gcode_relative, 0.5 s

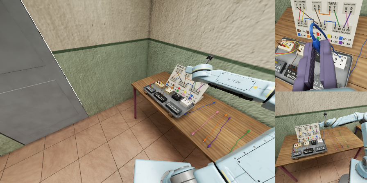R 613 -187 446, 84 -43 -35, -45 -89 0, 9. Base. Camera 25 190 740, 76 5 -65, 6 -100 0

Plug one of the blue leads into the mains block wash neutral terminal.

G91 G1 X9.9 Y10.9 Z-0.3 A0.0 B0.0 C0.0 S0.2
